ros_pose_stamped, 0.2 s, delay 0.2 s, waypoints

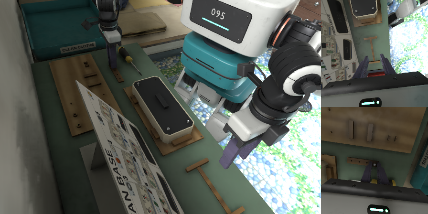R 316 -336 14, -1 0 -100, -33 -94 1, 19. L 443 281 154, 0 0 -100, -94 33 0, 45. Base. Camera 765 289 583, -54 -40 -74, -67 74 9
right_pose: {position: {x: 0.3157, y: -0.3359, z: 0.0137}, orientation: {x: 0.986, y: -0.168, z: -0.004, w: 0.002}}
right_gripper: {position: 0.0191}
left_pose: {position: {x: 0.4430, y: 0.2811, z: 0.1542}, orientation: {x: -0.579, y: 0.815, z: 0.000, w: 0.001}}
left_gripper: {position: 0.0453}
base: {forward: 0.0000, left: 0.0000, turn_left: 0.000}

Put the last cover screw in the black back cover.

right_pose: {position: {x: 0.3162, y: -0.3357, z: 0.0162}, orientation: {x: 0.986, y: -0.169, z: -0.002, w: 0.002}}
right_gripper: {position: 0.0001}
left_pose: {position: {x: 0.4429, y: 0.2813, z: 0.1547}, orientation: {x: -0.583, y: 0.813, z: -0.001, w: -0.002}}
base: {forward: -0.0002, left: 0.0000, turn_left: 0.000}
